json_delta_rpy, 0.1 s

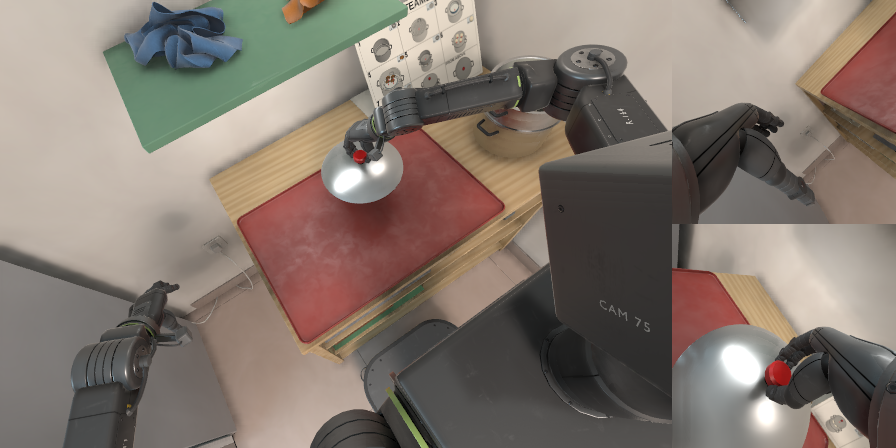R 559 -102 182, 1 0 -100, 94 33 1, 26, tips 13 19 104, 21 59 105, 5 58 106, -9 36 47, -18 35 43. L 449 406 207, 9 -2 -100, -99 14 -9, 81, tips 13 10 103, 18 -89 104, 3 -90 105, -11 -90 102, -24 -88 86. Base. Camera 133 146 793, 44 -15 -89, -53 -84 -13

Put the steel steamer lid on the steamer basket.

{"right": {"position": {"x": -4.1, "y": -23.5, "z": 7.5}, "rotation": {"roll": 0.1, "pitch": 0.1, "yaw": -0.9}, "grip": 0.14}}
